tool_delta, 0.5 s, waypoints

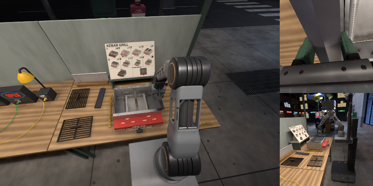R 130 620 495, 1 100 0, -99 1 -12, 56. Base. Head -8 50. Camera 802, 0 77 64, 100 0 0

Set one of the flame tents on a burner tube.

R469574507500500499490 B500500500
